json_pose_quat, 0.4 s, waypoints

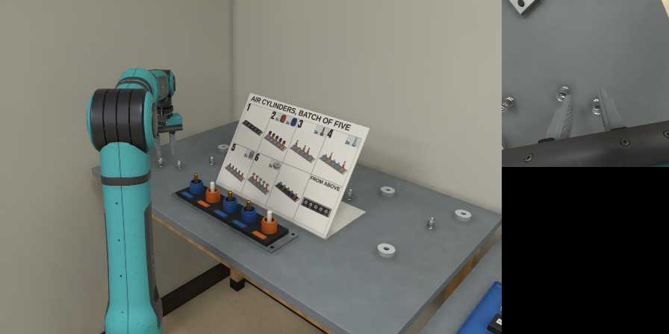R 284 634 68, 0 -5 -100, -100 0 0, 34. Base. Camera 12 -708 664, 35 83 -43, 92 -39 1
{"arm": {"position": [0.284, 0.634, 0.068], "rotation": [0.017, 0.707, -0.707, 0.016], "gripper": 0.034}, "base": [0.000, 0.000, 0.000]}

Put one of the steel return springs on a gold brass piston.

{"arm": {"position": [0.272, 0.677, 0.048], "rotation": [0.002, 0.707, -0.707, 0.001]}}
